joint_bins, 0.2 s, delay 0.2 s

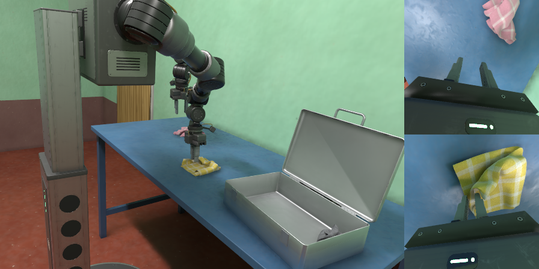R joints 67 -19 -120 52 -66 -6 -16, 446 53 28, 0 -10 -99, 3 -99 10, 16. L joints 94 38 -125 99 -60 -8 53, 522 335 182, 9 8 -99, 99 -14 7, 40. Torso joints 879. Base. Camera -268 -1038 541, 54 79 -29, 84 -54 8

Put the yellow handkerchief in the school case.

128 130 130 130 134 127 127 37 128 128 128 128 128 128 128 93 128 128 128 128
